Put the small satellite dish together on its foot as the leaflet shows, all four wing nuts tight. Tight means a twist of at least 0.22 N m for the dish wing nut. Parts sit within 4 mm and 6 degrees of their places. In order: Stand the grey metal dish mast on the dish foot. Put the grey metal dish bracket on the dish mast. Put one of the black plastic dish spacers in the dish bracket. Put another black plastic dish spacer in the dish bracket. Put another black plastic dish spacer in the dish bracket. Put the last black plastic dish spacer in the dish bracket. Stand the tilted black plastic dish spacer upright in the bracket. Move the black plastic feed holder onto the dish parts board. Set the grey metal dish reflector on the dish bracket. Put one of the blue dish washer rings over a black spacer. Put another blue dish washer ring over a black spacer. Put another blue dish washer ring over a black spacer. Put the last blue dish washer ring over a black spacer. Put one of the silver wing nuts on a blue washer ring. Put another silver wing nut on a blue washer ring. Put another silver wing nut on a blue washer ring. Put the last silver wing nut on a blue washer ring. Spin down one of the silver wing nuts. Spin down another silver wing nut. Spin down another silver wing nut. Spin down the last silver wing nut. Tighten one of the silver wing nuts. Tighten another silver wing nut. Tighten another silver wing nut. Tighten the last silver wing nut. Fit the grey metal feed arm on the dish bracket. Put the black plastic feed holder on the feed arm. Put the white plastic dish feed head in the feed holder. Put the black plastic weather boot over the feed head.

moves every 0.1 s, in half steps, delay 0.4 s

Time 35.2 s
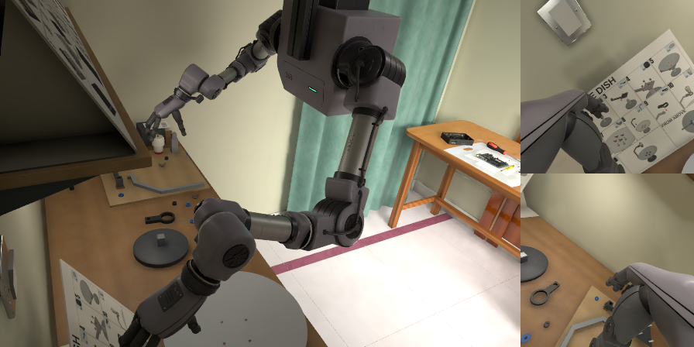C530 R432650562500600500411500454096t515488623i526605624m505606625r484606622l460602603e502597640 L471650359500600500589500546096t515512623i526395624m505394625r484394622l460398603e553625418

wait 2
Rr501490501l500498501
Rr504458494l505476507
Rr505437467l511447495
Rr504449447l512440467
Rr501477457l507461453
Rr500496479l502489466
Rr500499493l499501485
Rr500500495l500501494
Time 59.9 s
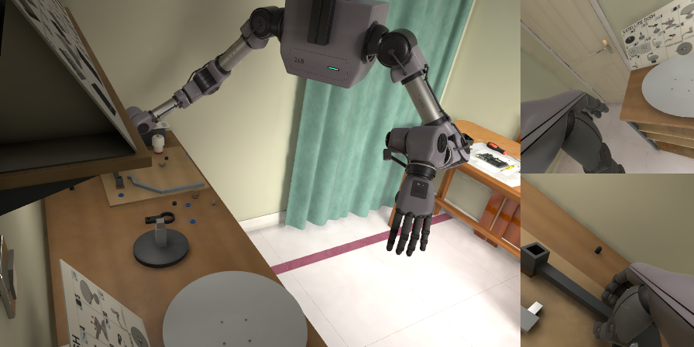C530 R368706597499600500411500454035t515522624i523572625m505572625r489540566l473538559e458620628 L593638430500600500535500594096t515512623i526395624m505394625r484394622l460398603e653619509

Rt500504500i500496500m500496500
Rt500504500i500496500m500496500
Rt500504500i500496500m500496500
Rt500504500i500496500m500496500
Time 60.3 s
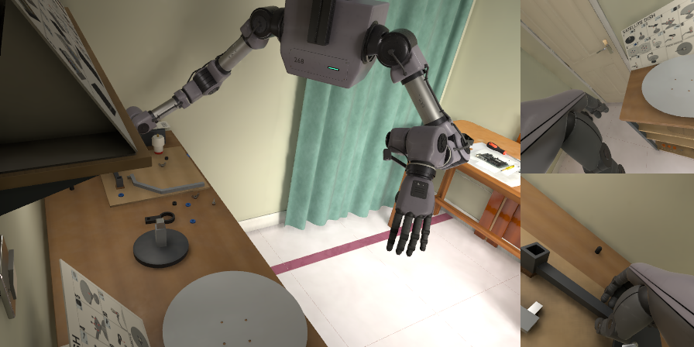C530 R368706597499600500411499454024t515528624i522567625m505567625r489540566l473538559e458620628 L593638430500600500535500594096t515512623i526395624m505394625r484394622l460398603e653619509

Rt500499500i500496500m500496500
Ri500495500m500498500
Rt501509498i500497499m500497499
Rt502526491i499491496m500491496r500500498l500500498
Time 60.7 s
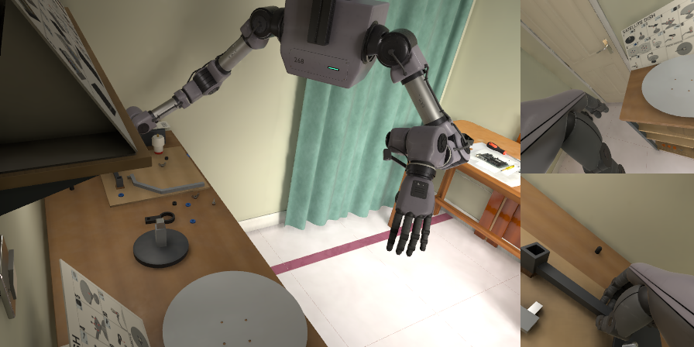C530 R368706597499600500411499454016t515531624i522562625m505562625r489540566l473538559e458620628 L593638430500600500535500594096t515512623i526395624m505394625r484394622l460398603e653619509

Rt503531487i499488494m500488493r500500497
Ri499487495l500500497
Rt503527489m500488494r500500497
Rr500500497l500500498
Rt504528487i499485494m500487493l500500498
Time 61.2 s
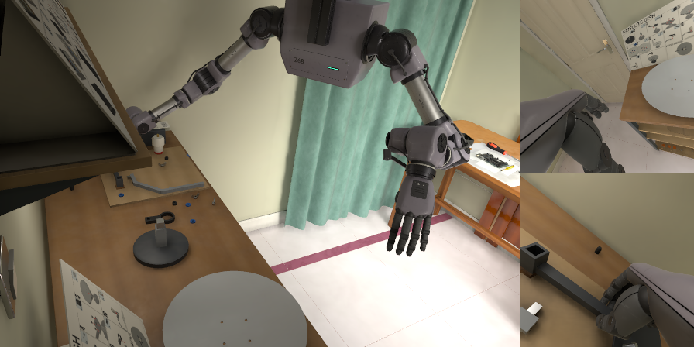C530 R368706597499600500411499454012t515533624i522559625m505560625r489540565l473538559e458620628 L593638430500600500535500594096t515512623i526395624m505394625r484394622l460398603e653619509

Rt504527488i499486494m500488494r500501497l500500498
R498494499i499487495l500501498
R501470498r500501497l500501498
R509442488500494500500t504528488i499485495m500487494r500501498l500501498
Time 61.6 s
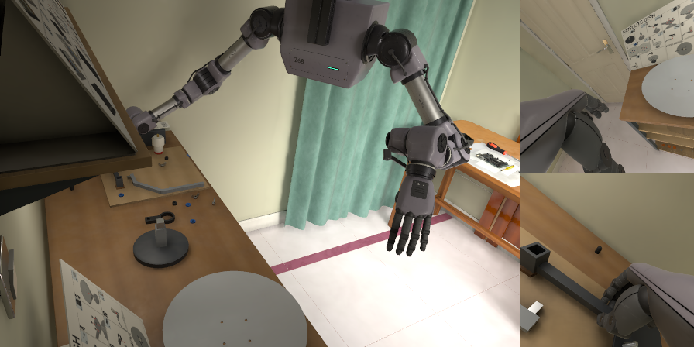C530 R368706597499600500411500454010t515534624i522560625m505560625r489540561l473538556e458620628 L593638430500600500535500594096t515512623i526395624m505394625r484394622l460398603e653619509

R533436459500478500500t504531485i499483493m500485492r500501498l500501498
R558442426501464498500t505535483i498481492m500482491r500501499
R572454410501462498500t505536481i498480491m500482490r500501499l500501499
R574462404499462497500l500501499
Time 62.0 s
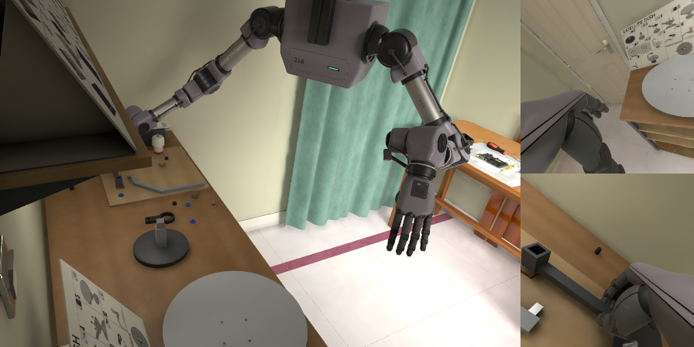C530 R368704596499600500411500454010t515535624i522560625m505560625r488541558l473538553e459619631 L593637429500600500535500594096t515512623i526395624m505394625r484394622l460398603e653619509

R579468404499462497500
R584470401501462498500
R587472400500462500500
R585472399498464499500
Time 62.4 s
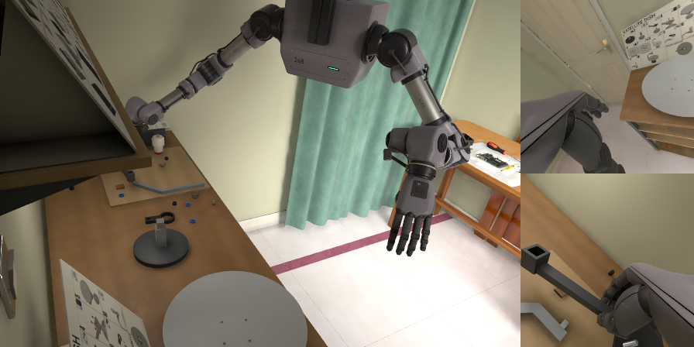C530 R379692583499600501423500436010t515535624i522560625m505560625r488542556l472539551e460614642 L593638430500600500535500594096t515512623i526395624m505394625r484394622l460398603e653619509

R584474401498464499500
R584476401498464499500
R584474401499464497500
R583470399499464497500
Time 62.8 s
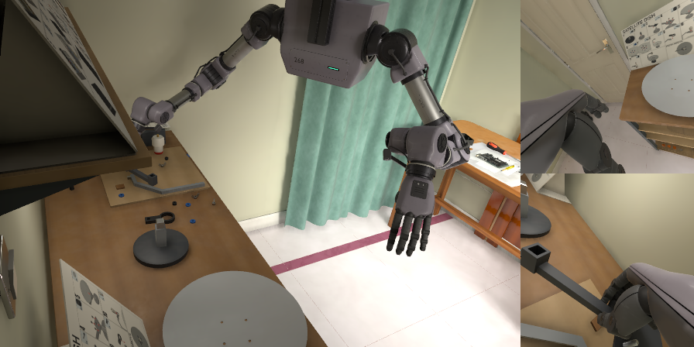C530 R396686562499600501443501418010t515535624i522560625m505560625r488543556l472540551e464618640 L593638430501600500535500594096t515512623i526395624m505394625r484394622l460398603e653620509

R580472402500466500500
R581474402498464499500
R586476402499464497500
R583476403501464498500
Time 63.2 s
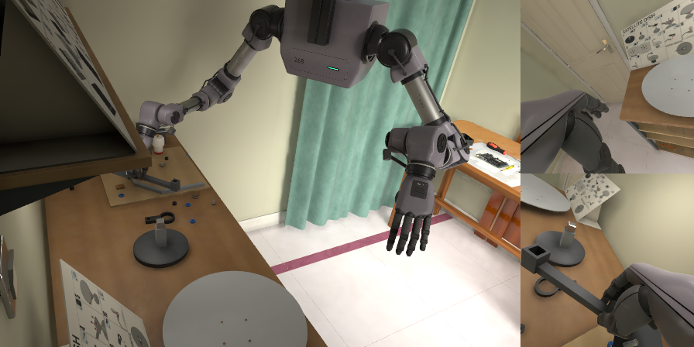C530 R415681541499600501467500406010t514535624i522560625m505560625r488543556l472540551e472629628 L593638430501600500535500594096t515512623i526395624m505394625r484394622l460398603e653620509

R585476404500464500500
R586476406498462499500
R583486409499462497500
R572498416501464498500t507535482
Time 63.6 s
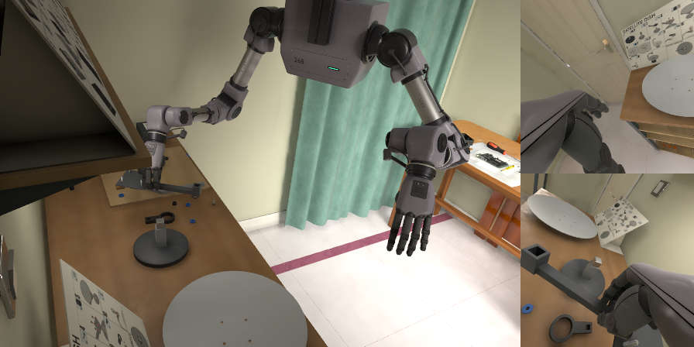C530 R432676520500600500493500400010t514535624i522560625m505560625r488543556l472540551e482637607 L593638430501600500535500594096t515512623i526395624m505394625r484394622l460398603e653620509

R548518441500474500500
R521532474500486500500
R503526497
hold
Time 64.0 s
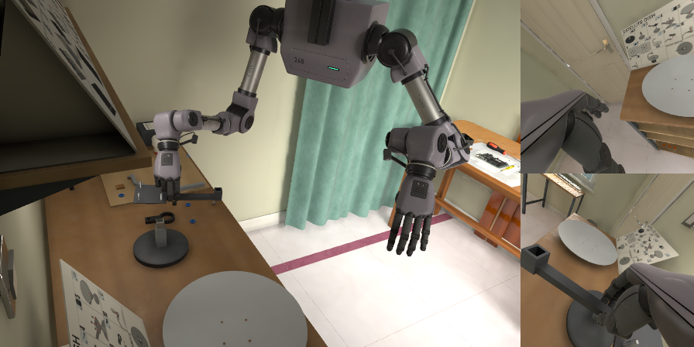C530 R451672500500600500521500402010t514535624i522560625m505560625r488543556l472540551e494638583 L593638430501600500535500594096t515512623i526395624m505394625r484394622l460398603e653620509

R500498500
hold
hold
R498496499498498499500
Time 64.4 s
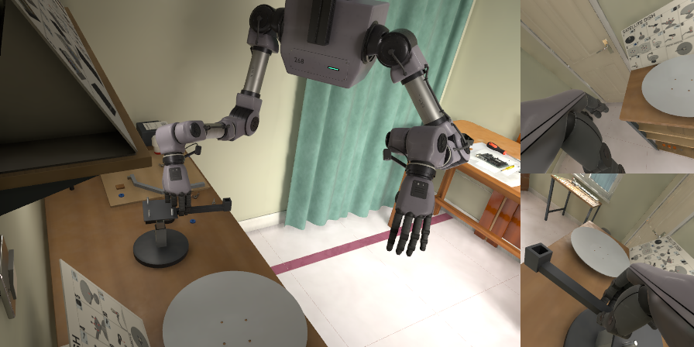C530 R457677492500600500533500406010t516535624i522560625m505559624r488543556l472540551e497636574 L593638430500600500535500594096t515512623i526395624m505394625r484394622l460398603e653620509

R497494501497494497500
R496496500497494497500
R496500500497494497500
hold
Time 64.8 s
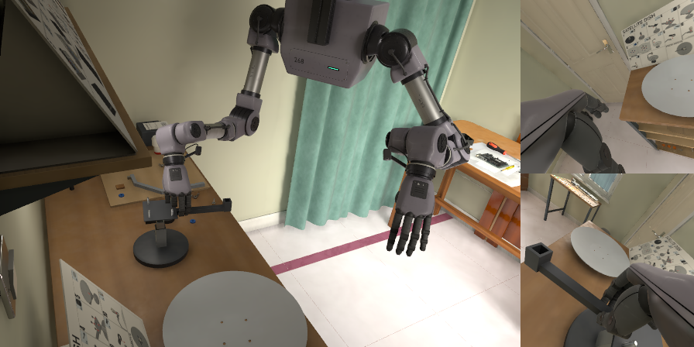C530 R457678492500600500533500406010t516535624i522560625m505559624r488543556l472540551e498636575 L593638430500600500535500594096t515512623i526395624m505394625r484394622l460398603e653619509

hold
hold
hold
hold
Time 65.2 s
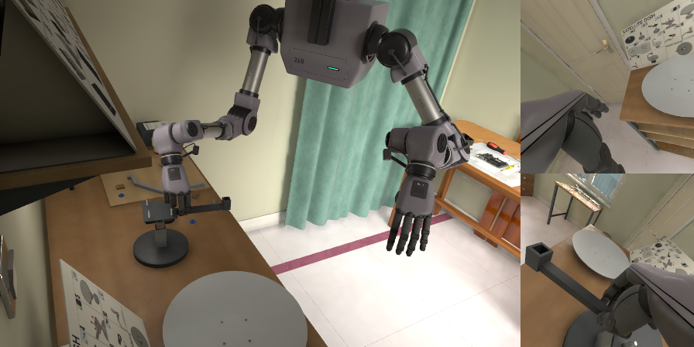C530 R457678492502600498537497407010t516535624i522560625m505559624r488543556l472540551e495636576 L593638430500600500535500594096t515512623i526395624m505394625r484394622l460398603e653619509

R501500498
R501502498498498499500
R501504498
R498504499
R501506498
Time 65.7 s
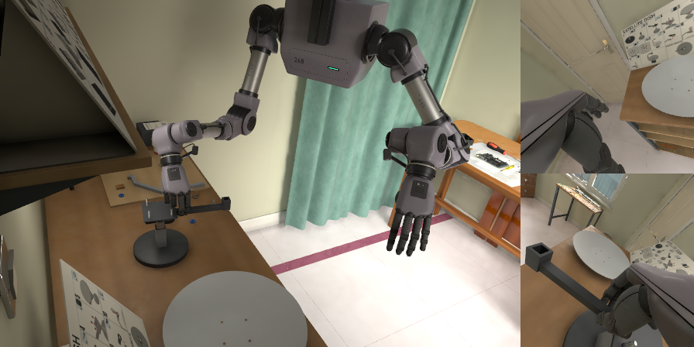C530 R457678492503600498537497407010t516535624i522560625m505559624r488543556l472540551e495636576 L593638430500600500535500594096t515512623i526395624m505394625r484394622l460398603e653619509

R501506498
R500506500t504535482i498479491m500483491
R498508499
R498508499
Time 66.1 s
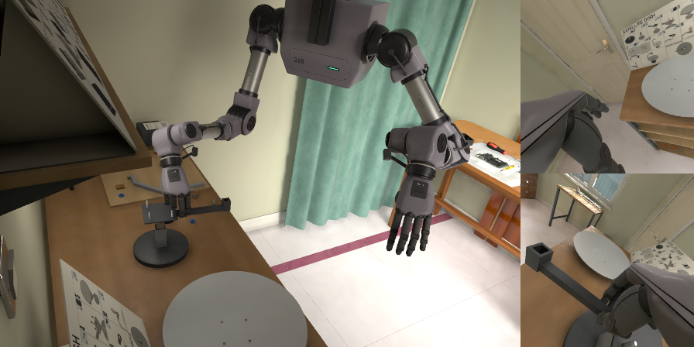C530 R457679492503600497538496408010t516535624i522560625m505559624r488543556l472540551e495636576 L593638430500600500535500594096t515512623i526395624m505394625r484394622l460398603e653619509

R498494499
R498490499
hold
hold
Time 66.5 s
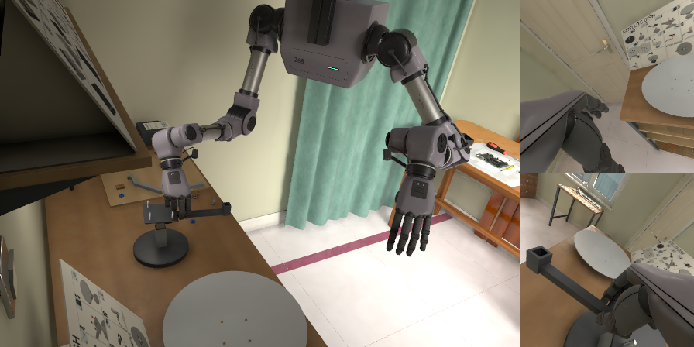C530 R457681492503600497538496408010t516535624i522560625m505559624r488543556l472540551e495636576 L593638430500600500535500594096t515512623i526395624m505394625r484394622l460398603e653619509

hold
hold
R498486499501500498500
R498476499
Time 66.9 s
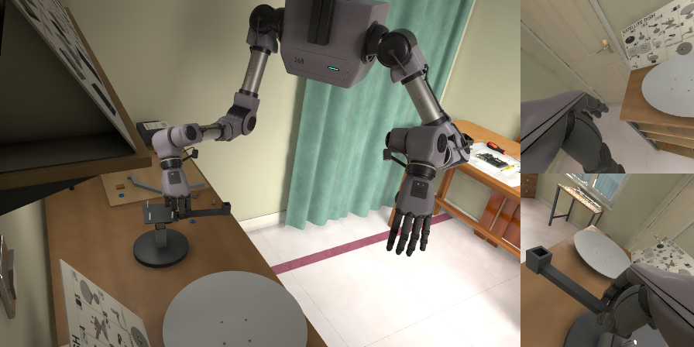C530 R457681492503600497538496408010t515535624i522560625m505559624r488543556l472540551e495636576 L593638430500600500535500594096t515512623i526395624m505394625r484394622l460398603e653619509

R497470497
R499474497
hold
R500494500
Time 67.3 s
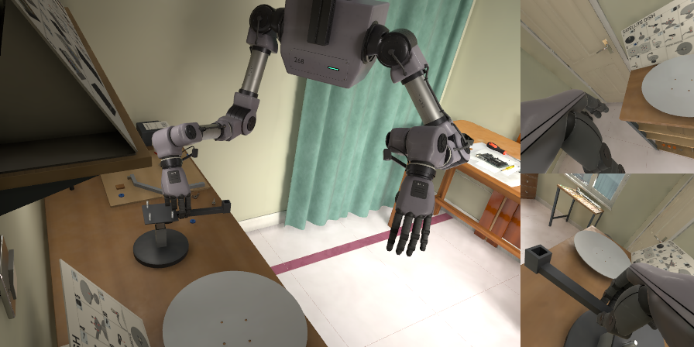C530 R457678492504600497538496408010t515535624i522560625m505559625r488543556l472540551e494636576 L593638430500600500535500594096t515512623i526395624m505394625r484394622l460398603e653619509

hold
hold
hold
R499502502
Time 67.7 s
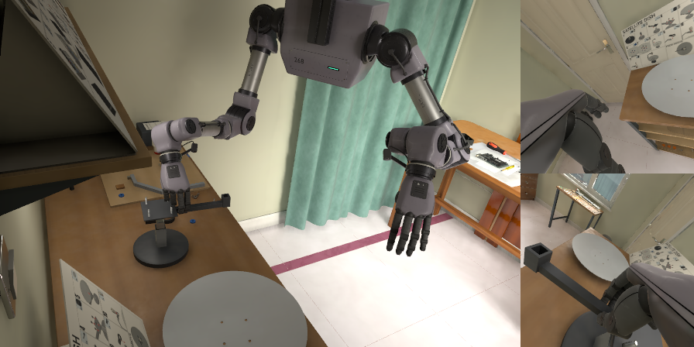C530 R457675491504600497538496408010t515535624i522560625m505559625r488543556l472540551e494636575 L593638430500600500535500594096t515512623i526395624m505394625r484394622l460398603e653619509

R499506502500502500500
R501508503
R501508503500502500500
R500506500
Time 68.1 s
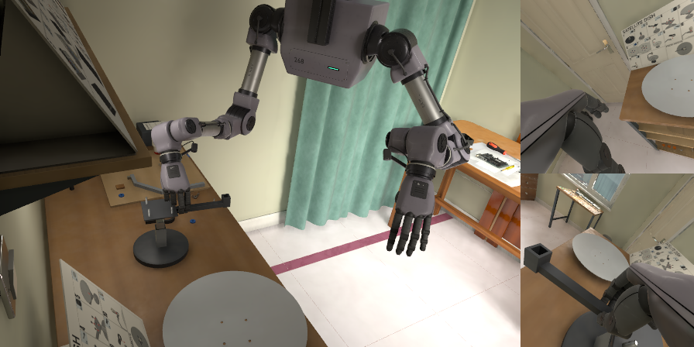C530 R457675492504600497538496408010t515535624i522560625m505559625r488543556l472540551e494636575 L593638430500600500535500594096t515512623i526395624m505394625r484394622l460398603e653619509

R498506499
R499504497
R500506500
R500506500
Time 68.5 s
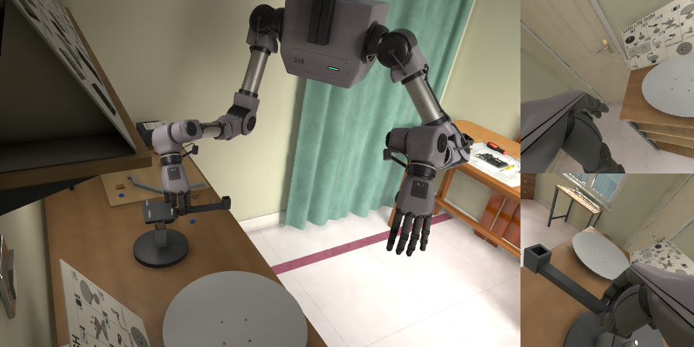C530 R457678492504600497537496407010t515535624i522560625m505559625r488543556l472540551e495636576 L593638430500600500535500594096t515512623i526395624m505394625r484394622l460398603e653619509

R500506500
R499506497
R501506498
R500506500i498478490
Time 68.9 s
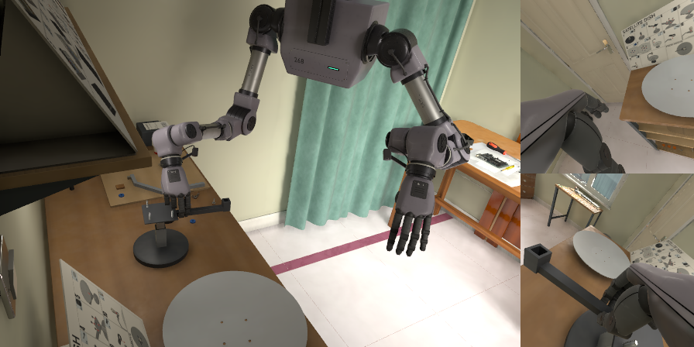C530 R457679492504600497537496407010t515535624i522560625m505559625r488543556l472540551e495636576 L593638430500600500535500594096t515512623i526395624m505394625r484394622l460398603e653619509

R500508500
R498508499
R498506499
R498506499
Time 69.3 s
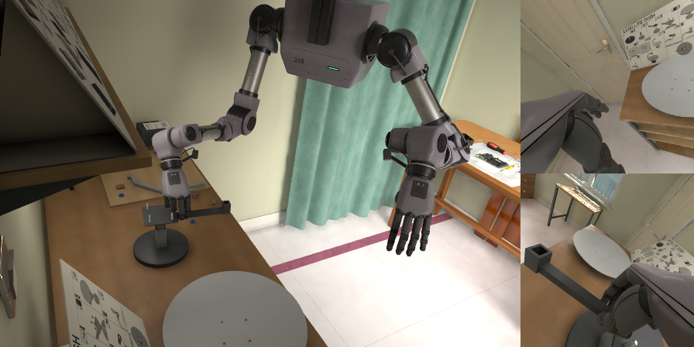C530 R457681492504600497537496407010t515535624i522560625m505559625r488543556l472540551e495636576 L593638430500600500535500594096t515512623i526395624m505394625r484394622l460398603e653619509

R498506499
hold
hold
R500498500
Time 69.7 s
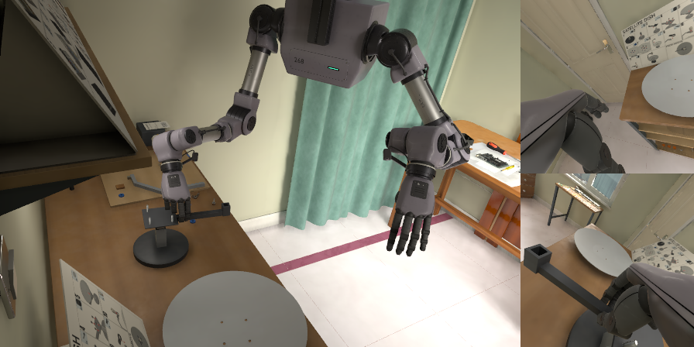C530 R457684492504600497537496407010t515535624i522560625m505559625r488543556l472540551e495636576 L593638430500600500535500594096t515512623i526395624m505394625r484394622l460398603e653619509

hold
R500500500t504527489i499483493m500487494
Rt501510497i500494498m500495498
Rt500499500i500501500m500501500
hold
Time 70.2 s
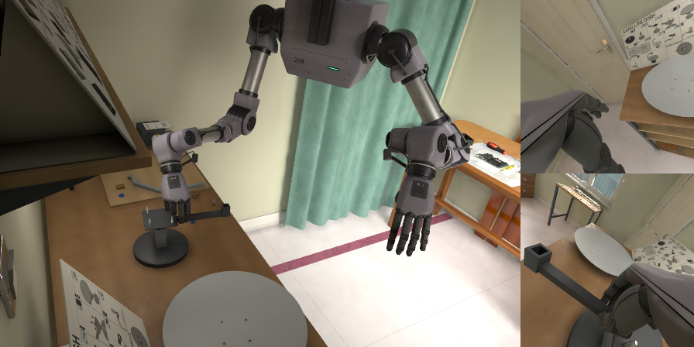C530 R457685492504600497537496407010t515535624i522560625m505559625r488543556l472540551e495636576 L593638430500600500535500594096t515512623i526395624m505394625r484394622l460398603e653619509

Ri500501500m500501500
Rt500500499i500501500
Rt500498500i500503500m500503500
Rt500493500i501506500m500507500r500499503l500499502
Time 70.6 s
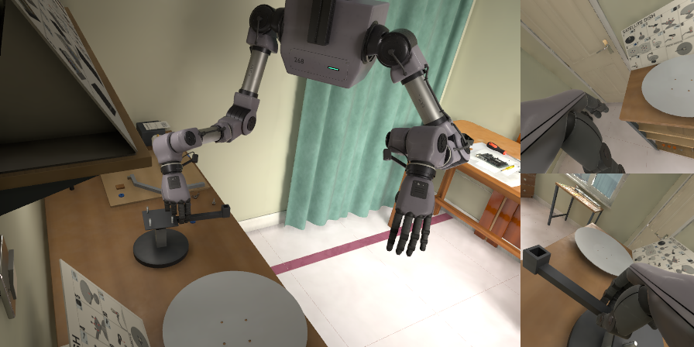C530 R457685492504600497537496407013t515533624i522561626m505561625r488543556l472540551e495636576 L593638430500600500535500594096t515512623i526395624m505394625r484394622l460398603e653619509

Rt500490500i501508500m500509500r500499505l500499504
Rt500493500i501505500m500506500r500499505l500499505
Rt500497500r500499506l500499505
Rr500499505l500499504
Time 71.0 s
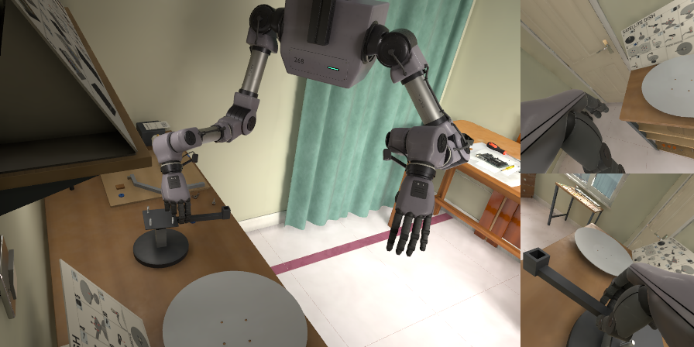C530 R457685492504600497537496407017t515531624i522563626m505563625r488543556l472540551e495636576 L593638430500600500535500594096t515512623i526395624m505394625r484394622l460398603e653619509

R500496500r500499504l500499503
R500476500l500499502
R498452499t500502500i500499500m500499500
R489440496t500504500i500497500
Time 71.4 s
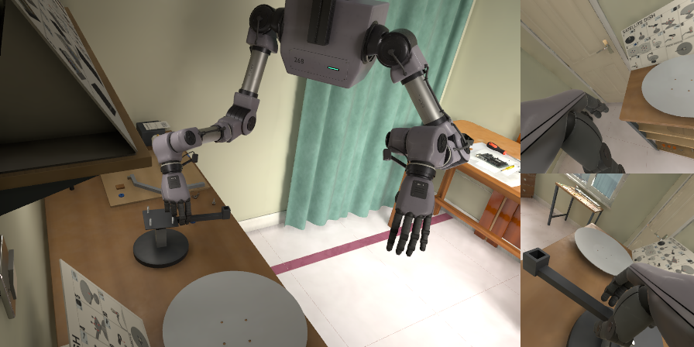C530 R457685492504600497537496407032t515523624i522570626m505570625r489541563l473539557e495636576 L593638430500600500535500594096t515512623i526395624m505394625r484394622l460398603e653619509

R478442492502502501500t500501500i500498500r500500501
R458460482503504503500t500503500i500496500m500496500
R440486478503504503500t500504499i500497499m500498499
R434506475503504503500t502517496i499491498m500492498r500500498l500500499
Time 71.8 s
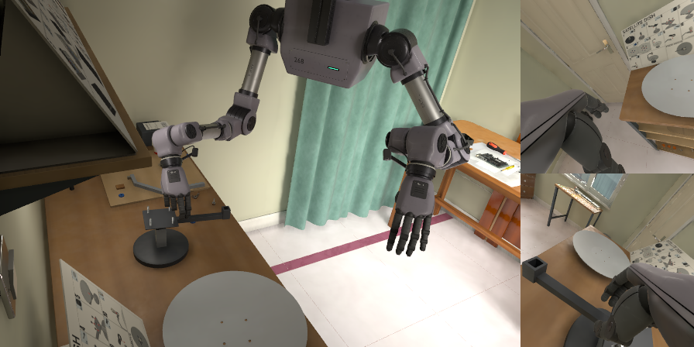C530 R457678492503600497537496407030t515524624i522569626m505570625r489540565l473537559e495636576 L593638430500600500535500594096t515512623i526395624m505394625r484394622l460398603e653619509

R448520480504502501500t500501500i500497500m500498500r500499500l500500501
R470530489502502501500t500500501m500497501
R491532496t500501500i500499500m500499500r500500501l500500501
R499522502t502519494i499491497m500491497r500501498l500500498
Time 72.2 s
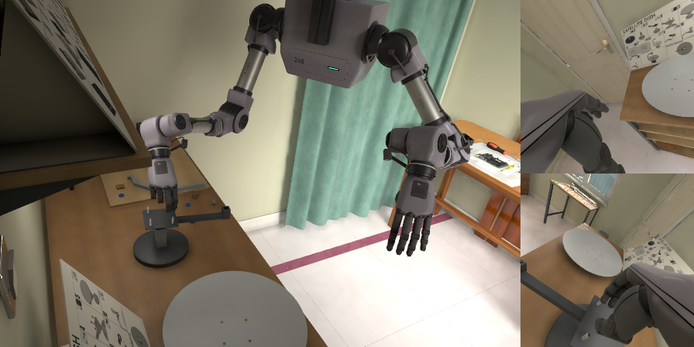C530 R446671488502600499535499406022t515529624i522565625m505567624r489540566l473537559e488633571 L593638429500600500535500594096t515512623i526395624m505394625r484394622l460398603e653619509

R502510501t500499501i500501500m500499501r500501500l500500499
Rt500502500i500498500m500498500r500500499
Rt499489504i500506502m500504502r500500501l500500501
hold
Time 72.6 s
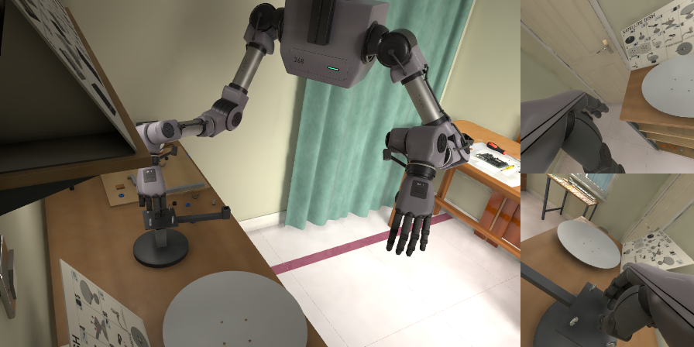C530 R441677486502600501534500406013t516534623i522561625m505563624r489540566l473537560e482629568 L593638430500600500535500594096t515512623i526395624m505394625r484394622l460398603e653619509

R500504500
R500508500i500501500
R500510500499500502500
R498510499
